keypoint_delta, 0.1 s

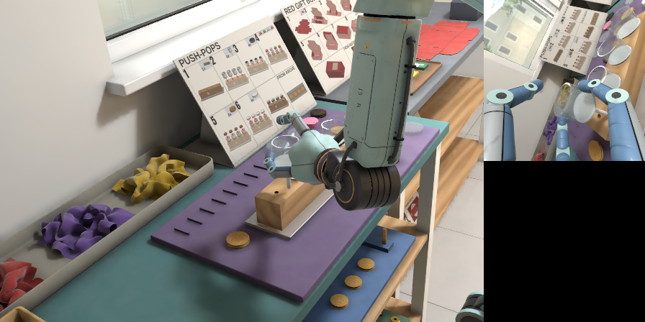R 36 458 877, -40 17 90, 7 99 -15, 61, tips 0 -45 147, 32 14 147, -32 14 147. Base. Camera 651, -5 48 87, 99 10 0

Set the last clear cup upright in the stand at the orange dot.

R483500504501517498498488501t500499500i481498495m519498495
